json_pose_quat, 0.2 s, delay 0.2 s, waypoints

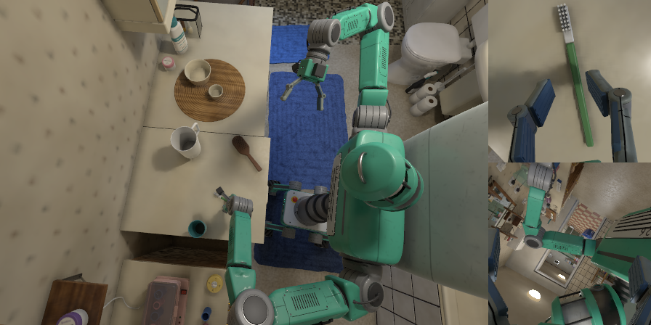R 299 -230 420, 8 87 -49, -93 -12 -35, 116. L 497 90 41, 29 -10 -95, -34 -94 -1, 36. Camera 414 167 1091, 4 -25 -97, -98 -19 0
{"right": {"position": [0.299, -0.230, 0.420], "rotation": [0.432, -0.701, 0.506, 0.257], "gripper": 0.116}, "left": {"position": [0.497, 0.090, 0.041], "rotation": [0.024, 0.973, -0.171, 0.153], "gripper": 0.036}}

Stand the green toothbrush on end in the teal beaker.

{"right": {"position": [0.300, -0.229, 0.420], "rotation": [0.432, -0.702, 0.505, 0.257]}, "left": {"position": [0.507, 0.079, 0.039], "rotation": [0.029, 0.972, -0.175, 0.155]}}
